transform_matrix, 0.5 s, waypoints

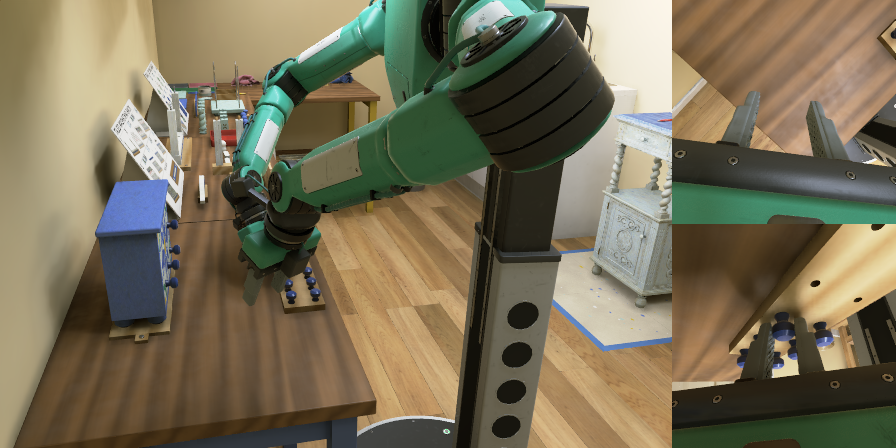R 365 -57 36, -42 39 -82, -67 -74 0, 20. L 390 297 185, 29 -31 -90, -74 -68 0, 46. Base. Camera 343 1092 625, -7 -92 -39, -100 7 1
right matrix: 0.606 -0.672 -0.425 0.365 -0.550 -0.740 0.387 -0.057 -0.575 -0.002 -0.818 0.036; gripper: 0.020
left matrix: 0.612 -0.736 0.289 0.390 -0.667 -0.677 -0.313 0.297 0.426 -0.001 -0.905 0.185; gripper: 0.046
base: 0.000 0.000 0.000

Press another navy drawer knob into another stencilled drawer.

right matrix: 0.606 -0.672 -0.425 0.366 -0.550 -0.740 0.387 -0.056 -0.574 -0.001 -0.819 0.045; gripper: 0.010
left matrix: 0.612 -0.736 0.289 0.390 -0.667 -0.677 -0.312 0.297 0.425 -0.001 -0.905 0.185
